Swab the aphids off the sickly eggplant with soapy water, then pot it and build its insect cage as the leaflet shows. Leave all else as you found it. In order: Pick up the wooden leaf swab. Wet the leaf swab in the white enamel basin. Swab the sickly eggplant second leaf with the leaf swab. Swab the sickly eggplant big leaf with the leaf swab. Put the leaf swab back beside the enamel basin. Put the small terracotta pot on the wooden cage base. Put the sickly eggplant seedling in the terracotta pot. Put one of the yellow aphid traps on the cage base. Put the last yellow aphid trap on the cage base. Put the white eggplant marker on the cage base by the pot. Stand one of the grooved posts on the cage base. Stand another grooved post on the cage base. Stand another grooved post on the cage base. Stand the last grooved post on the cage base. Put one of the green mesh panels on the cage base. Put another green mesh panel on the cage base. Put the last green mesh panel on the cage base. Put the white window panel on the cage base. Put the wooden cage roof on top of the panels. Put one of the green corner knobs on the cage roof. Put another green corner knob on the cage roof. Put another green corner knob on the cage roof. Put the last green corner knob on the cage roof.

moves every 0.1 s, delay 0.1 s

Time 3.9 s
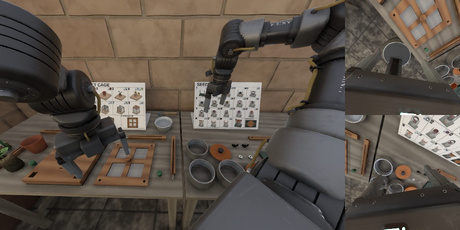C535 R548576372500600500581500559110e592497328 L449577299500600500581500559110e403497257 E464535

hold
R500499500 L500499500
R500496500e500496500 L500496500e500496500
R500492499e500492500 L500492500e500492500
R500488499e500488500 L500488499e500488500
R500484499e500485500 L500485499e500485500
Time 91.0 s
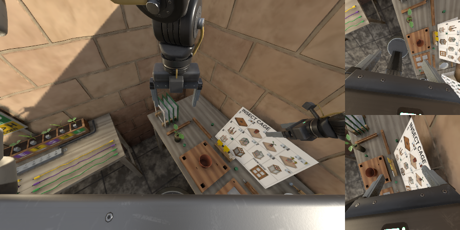C552 R620622322479587545591500542100e655532236 L499571317500600500600500500110e439491311 E500552

R501499499 B500500430
B499500424
B499500422
L500499499 B499500419
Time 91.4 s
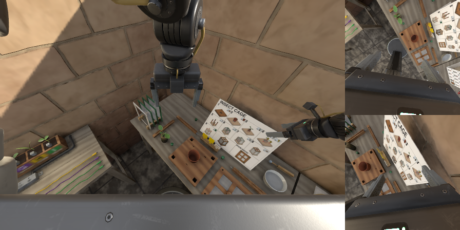C552 R620622322479587545591500542100e655532234 L499571316500600500600500500110e440491311 E500552

B499500418
R500500499 B499500420
B499500423
B499500429
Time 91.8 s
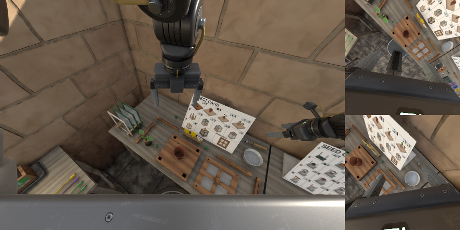C552 R620622322479587545591500542100e654532235 L499571317500600500600500500110e440491311 E500552

B499500435
R498499500 B499500443
L498500500 B499499452
R498500501 B499499462
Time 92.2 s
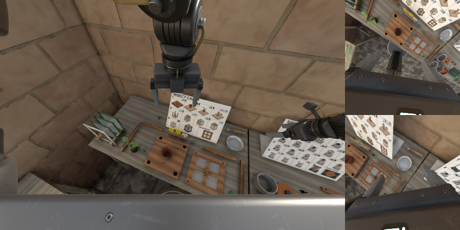C552 R620622322479587545591500542100e654532237 L499571317500600500600500500110e439491311 E500552

B499499473
B499499485
R498499502 L497500500
hold
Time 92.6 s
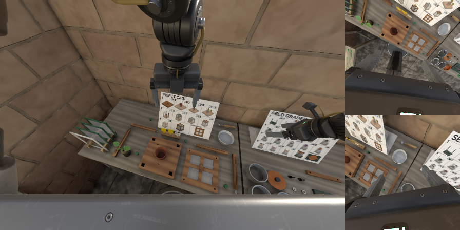C552 R619622322479587545591500542100e654532240 L499571317500600500600500500110e437491310 E500552

hold
hold
L501500500
hold
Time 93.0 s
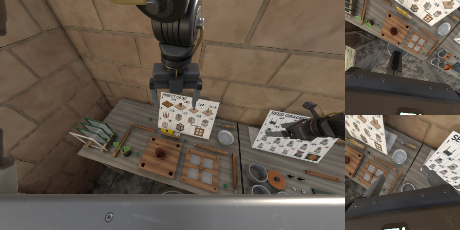C552 R619622323479587545591500542100e654533240 L499571317500600500600500500110e437491310 E500552

hold
hold
R499500500
hold
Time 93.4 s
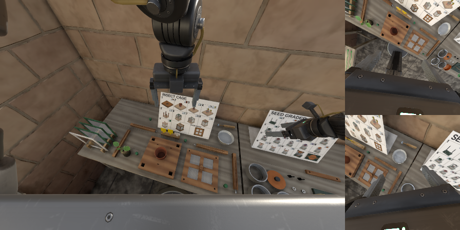C552 R619622323479587545591500542100e654533240 L499571317500600500600500500110e437491310 E500552

L499499500500500500466 B500500500
L494496500e494493495
L487494501500499500500e488488490
L476506502500496500500e478496497
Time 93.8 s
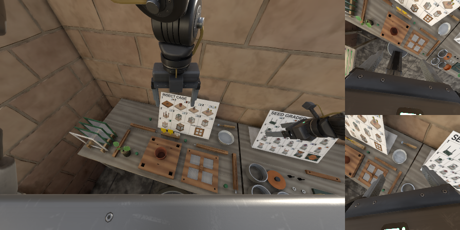C552 R619622322479587545591500542100e654533239 L497570317500600500600500500086e434489308 E500552

L466523503500492500500
L460536505500488500500
L461542506500485500500
L463543506500484500500
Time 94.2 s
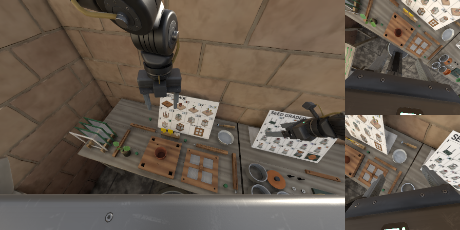C552 R619622323479587545591500542100e654533240 L484580318500600500599500513076e422496313 E500552

L465542506500484500500
L465542508500484500500
L465543510500483500500
L465545511500483500500e473531509
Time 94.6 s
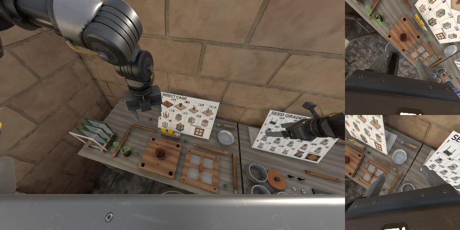C552 R619622323479587545591500542100e654533240 L469598321500600500594500535076e410509319 E500552

L466546511500484500500
L466544508500484500500
L467542505501484500500
L466542502501484500500
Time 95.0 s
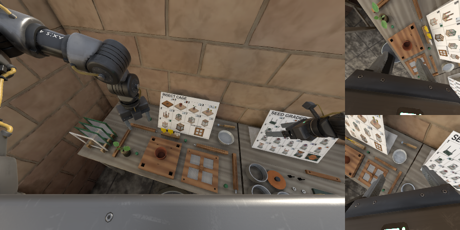C552 R619622322479587545591500542100e654533239 L456616325500600499582500557076e399523321 E500552

L465542501500485500500
L462543499500485500500
L460543498500485500500
L459544497501484500500
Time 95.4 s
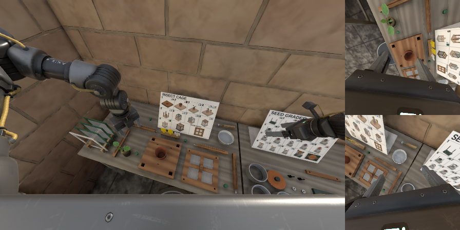C552 R619622323479587545591500542100e654533240 L441634325500600500568500573076e385538319 E500552

L461545498501484501500
L464547497500484500500
L467547497500484500500
L470546497501485500500
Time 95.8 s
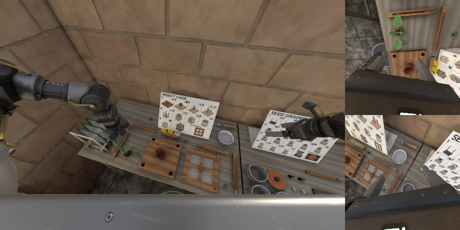C552 R619622323479587545591500542100e654533240 L425653325500600499549500587076e374553313 E500552

L474545497501487500500
L481539499500491500500
L488531500500495500500
L495520501
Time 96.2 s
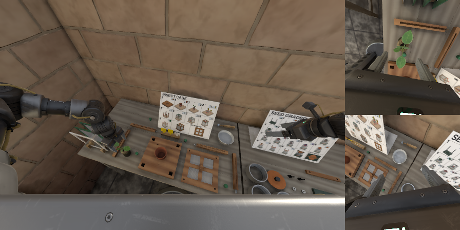C552 R620622323479587545591500542100e655533240 L416671324500600499535500594076e370564309 E500552

L498512500
hold
L500501500
hold
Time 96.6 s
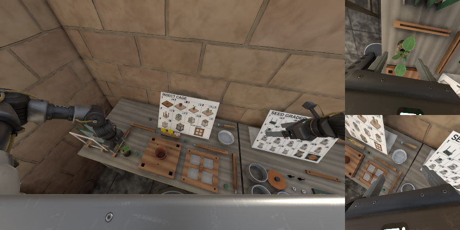C552 R619622323479587545591500542100e654533240 L415675324500600500534500594076e370566308 E500552

hold
L501498501500499501500
L502496502500498501500
L503497502500498501500
hold
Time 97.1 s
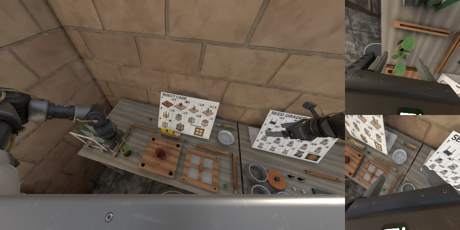C552 R619622323479587545591500542100e654533240 L415674324499600500532500595076e371566309 E500552

L500500500
hold
hold
L500509500
